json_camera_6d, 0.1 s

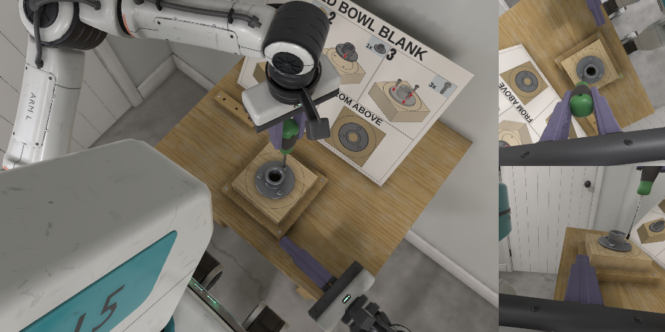R 74 157 779, -68 -60 43, 72 -67 20, 0. L 64 -52 669, 5 34 94, -89 44 -11, 31. Base. Camera 1641, -5 -34 -94
{"right": {"position": [0.074, 0.157, 0.779], "rotation": [-0.170, -0.447, -0.878, 0.717, -0.667, 0.201], "gripper": 0.000}, "left": {"position": [0.064, -0.052, 0.669], "rotation": [0.446, 0.835, -0.323, -0.894, 0.435, -0.108], "gripper": 0.031}, "base": [0.000, 0.000, 0.000]}

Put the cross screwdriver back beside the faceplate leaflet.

{"right": {"position": [0.074, 0.157, 0.780], "rotation": [-0.170, -0.447, -0.878, 0.717, -0.667, 0.201], "gripper": 0.000}, "left": {"position": [0.063, -0.053, 0.667], "rotation": [0.803, 0.546, -0.238, -0.594, 0.767, -0.243], "gripper": 0.000}, "base": [0.000, 0.000, 0.000]}
